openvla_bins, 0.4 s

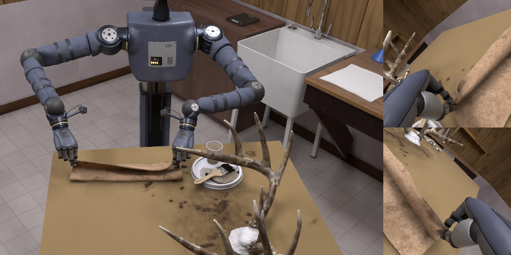R -439 134 1694, 4 92 38, 49 31 -81, 0, tips 13 38 125, 17 50 125, 6 45 63, -10 43 56, -22 42 51. L -57 141 1737, -11 93 35, 19 -33 93, 0, tips 15 -38 125, 17 -51 126, 6 -45 63, -10 -43 56, -22 -41 51. Camera 2068, 6 -83 -56

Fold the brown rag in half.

125 128 166 111 134 119 0 128 128 128 128 128 128 128 128 128 128 128 128 128 128 128 126 129 158 109 125 130 0 128 128 128 128 128 128 128 128 128 128 128 128 128 128 128
